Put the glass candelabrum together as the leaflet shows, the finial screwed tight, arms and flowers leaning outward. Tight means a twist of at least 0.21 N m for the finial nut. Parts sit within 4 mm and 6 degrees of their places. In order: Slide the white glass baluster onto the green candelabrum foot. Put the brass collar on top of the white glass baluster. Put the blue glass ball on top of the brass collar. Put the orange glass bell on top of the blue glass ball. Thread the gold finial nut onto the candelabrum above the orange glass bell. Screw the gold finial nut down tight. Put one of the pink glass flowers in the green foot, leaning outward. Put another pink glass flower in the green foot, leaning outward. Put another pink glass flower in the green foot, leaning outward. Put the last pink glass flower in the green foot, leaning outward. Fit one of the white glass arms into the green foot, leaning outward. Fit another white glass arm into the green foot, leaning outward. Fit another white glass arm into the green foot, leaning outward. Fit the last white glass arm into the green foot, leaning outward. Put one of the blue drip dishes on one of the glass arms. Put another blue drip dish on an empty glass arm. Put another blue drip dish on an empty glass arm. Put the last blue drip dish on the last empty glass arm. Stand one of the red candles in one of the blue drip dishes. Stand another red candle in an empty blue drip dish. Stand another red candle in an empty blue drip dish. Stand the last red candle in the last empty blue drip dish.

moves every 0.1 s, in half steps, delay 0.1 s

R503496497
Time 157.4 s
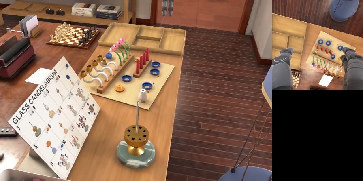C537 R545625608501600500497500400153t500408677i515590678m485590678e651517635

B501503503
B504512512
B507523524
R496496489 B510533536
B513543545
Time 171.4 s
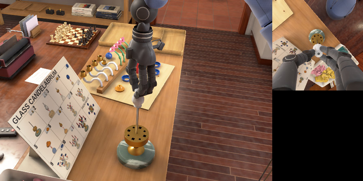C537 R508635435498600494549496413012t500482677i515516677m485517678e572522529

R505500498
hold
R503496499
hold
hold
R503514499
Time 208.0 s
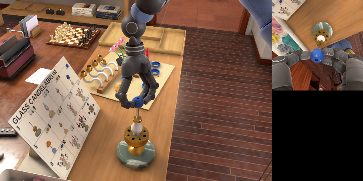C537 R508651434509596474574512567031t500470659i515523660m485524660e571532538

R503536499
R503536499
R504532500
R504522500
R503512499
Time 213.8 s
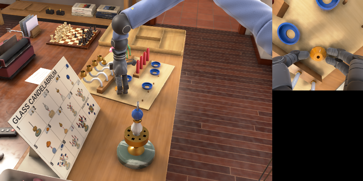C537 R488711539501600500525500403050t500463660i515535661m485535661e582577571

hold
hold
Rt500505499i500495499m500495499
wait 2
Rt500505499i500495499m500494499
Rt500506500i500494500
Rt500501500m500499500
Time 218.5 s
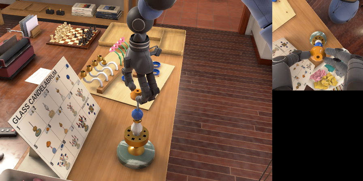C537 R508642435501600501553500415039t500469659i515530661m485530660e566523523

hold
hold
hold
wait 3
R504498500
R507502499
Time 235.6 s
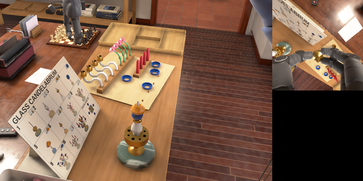C537 R446627501500600500460500592019t500476658i515517660m485518660e564509497

R565486387498470499500e523488513
R573486393499472497500e523490517
R581486401499474497500e518508541
R587488406497474497500e510528569
R593490413497474497500e501542580
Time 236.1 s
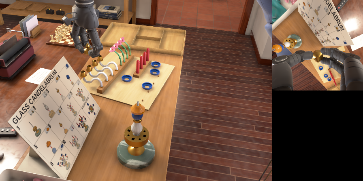C537 R462624473499600501438499578019t500476658i515517660m485518660e573505503

R597490417499476497500e505530557
R600494416499476497500e514508526
R603502415499476497500e506512525
R600518421499478497500e489528533
R589536431499480497500e483526523
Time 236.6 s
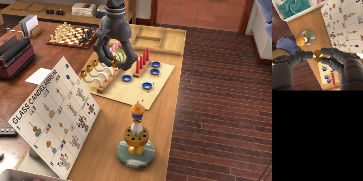C537 R488622450499600501421499561019t500476658i515517660m485518660e577510517

R569552446497484497500
R552560458497488497500
R534560474499492497500
R519554487
R509538495
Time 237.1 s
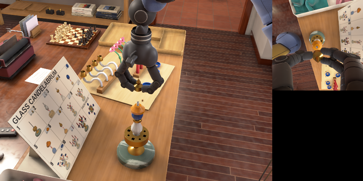C537 R508637434500600501412499547019t500476658i515517660m485518660e572514519

R505524498
hold
hold
R503496499
hold
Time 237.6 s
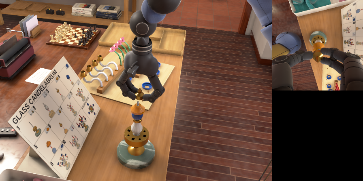C537 R509643434500600500412500547019t500476658i515517660m485518660e569517519

hold
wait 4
R503498499
hold
R503498499
hold
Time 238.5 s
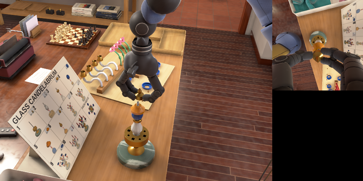C537 R509644434500600500412500547019t500476658i515517660m485518660e569517519

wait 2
R503500499
R500504500
R498506499
R499506497
R501506498
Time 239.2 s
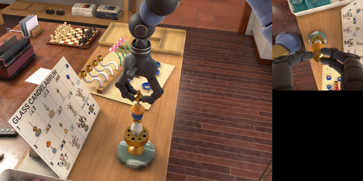C537 R509645434500600500412500547019t500476658i515517660m485518660e568518519

R503506499
R503506499
R503504499
R503504499
R503506499
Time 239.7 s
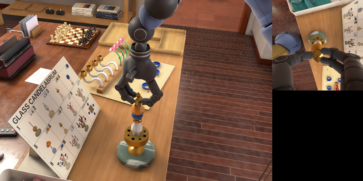C537 R508648434500600500412500547019t500476658i515517660m485518660e567519519

R503506499
R504506500
hold
hold
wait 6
R503496499500540500500m500493496
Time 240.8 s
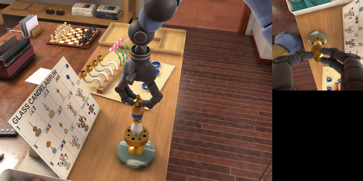C537 R508650434500600500412500547019t500476658i515517660m485518660e566519519

R503496499500580500500t500508497i500494497
R503498499500592500500
R503496499500590500500
R503496499500590500500e487526518
R501496498499592502500
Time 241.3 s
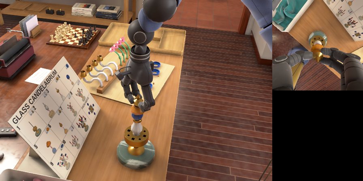C537 R508650434501600500458500591019t500476658i515517660m485518659e564522520

R501496498499592502500
R503496499500592500500
R503496499498592499500
R501496498498592499500e489524515
R502496501500592500500
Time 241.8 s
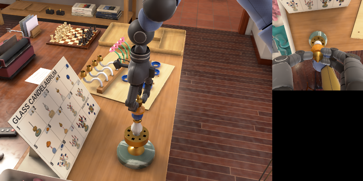C537 R508650434500600500545500589019t500477658i515517660m485518659e562527524

R503496499500592500500
R503496499500592500500
R502496501500590500500e488522512
R502496501500590500500
R502496501498592499500
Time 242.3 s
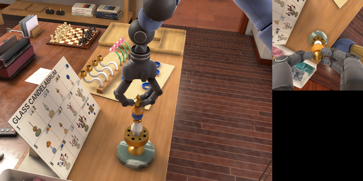C537 R508650434499600500598501522019t500477658i515517660m485518659e560531526

R503496499498592499500
R503496499500592500500
R503496499500592500500e490520507
R503496499498592499500
R504498502498592499500
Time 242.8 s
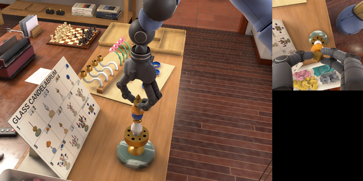C537 R508650434499600500578501438019t500477658i515517660m485518659e558535528

R504496500501592498500
R503496499501592498500e489516504
R503498499500592500500
R503496499498592499500
R503496499498592499500
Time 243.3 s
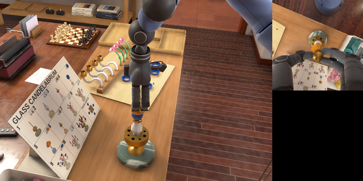C537 R508650434499600500500500400019t500477658i515518660m485519659e557538529

R503496499500592500500
R503496499500590500500e490518507
R503496499500590500500
R503496499498592499500
R503496497498590499500
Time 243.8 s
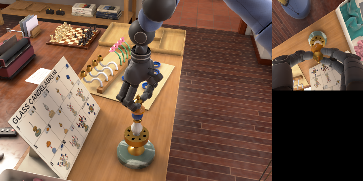C537 R508650434500600501423500436019t500477658i515518660m485518659e555540530

R503496499500560500500
R503496499500522500500
hold
hold
R503498499t500505498i500496499m500495498
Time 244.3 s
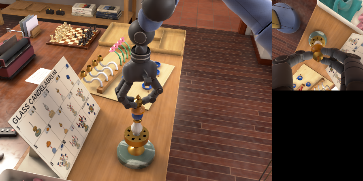C537 R509650434500600500403500477019t500477658i515518660m485518659e555541530

Rt500501500i500499500m500499500e503496499
Rt500499500i500501500m500501500
R503498499500492500500t500498500i500503500m500503500
R502498501500460500500t500496500i500504500m500504500
R502498501502426501500
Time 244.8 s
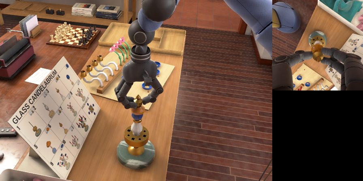C537 R509650434500600500403500474022t500475659i515519660m485520660e555540530

R503496499501410503500
R503496499499408502500t500501500i500503500m500502500e504498502
R504496500500408500500
R503496499502406501500
R501496498502406501500e503498499
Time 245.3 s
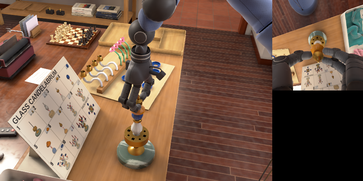C537 R508650434500600500453500412028t500473659i515524660m485524660e557537529

R503498499500408500500
R502498501500408500500
R501496498502408501500
R502496496502408501500
R501496498499406502500e502498501
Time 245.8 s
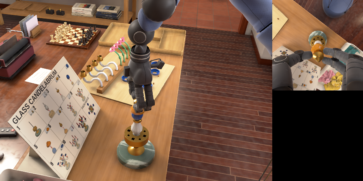C537 R508650434500600500540500409028t500474659i515525660m485524660e559533527

R503496499499406502500
R503498499502408501500
R503498497502408501500
R503496497500408500500e503498499
R503496499500406500500
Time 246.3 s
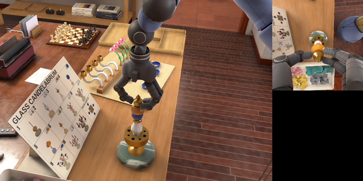C537 R508650434500600500597500475028t500474659i515525660m485524660e561529525

R503498499499406502500
R503496497499408502500
R503496497502408501500e503492495
R503496497502408501500
R503498497500408500500
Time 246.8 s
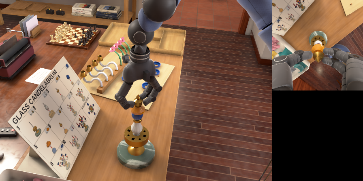C537 R508650434500600500579500561028t500474659i515525660m485524660e562526523

R504496500500406500500
R504496500499406502500
R503496497499408502500
R504498500502408501500e502490492
R504498500502408501500
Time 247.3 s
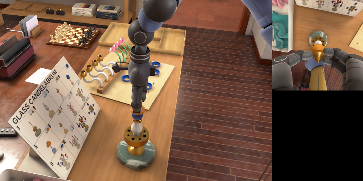C537 R508650433500600499501500600028t500474659i515525660m485524660e565521520

R503498499500408500500
R504496500500406500500
R504496500500406500500
R504496500499410502500
R503496499499440502500
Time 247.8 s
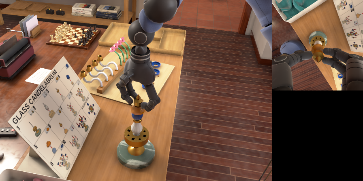C537 R509650434501600500422500562028t500474659i515525660m485524660e567516516

R503496499500478500500e497504501
hold
hold
Rt500503500i500497500m500498500e491514509
Rt500506500i500495500m500495500e486522516
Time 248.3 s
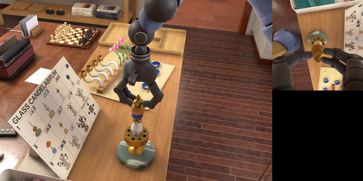C537 R509650434501600500408501539028t500474659i515525660m485524660e568515515

Ri500495500e485524517
R503496499500508500500t500499500i500495500m500495500e485524517
R503498499500542500500t500500499i500499499m500499500e484524515
R501498498500576500500t500504497i500497498m500497498
R502498496500590500500t500508496i500495497m500495497
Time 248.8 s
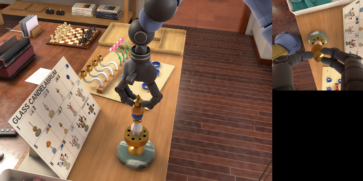C537 R509650434500600500415500552022t500476659i515520661m485520661e565520520

R502496496500590500500t500509496i500494497m500494497
R501496498500588500500i500494497m500493497e496508505
R501496498500590500500t500508496i500493497
R501496498500592500500i500494498
R500496500500592500500
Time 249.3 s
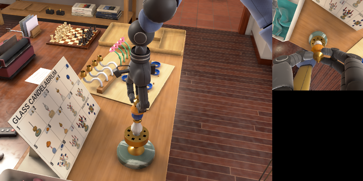C537 R508650433500600500485500599019t500478658i515519660m485520660e564523521

R500496500500592500500
R502496501500592500500
R502496501500590500500e491524516
R502496501498590499500
R502496501498592499500
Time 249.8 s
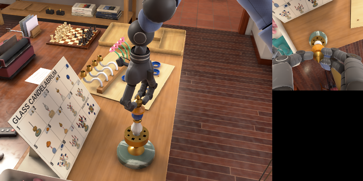C537 R508650434500600500567500574019t500478658i515519660m485520660e562527523

R503496499500592500500
R503496499500592500500
R502496501500592500500e490520513
R504496502500592500500
R504496502500592500500
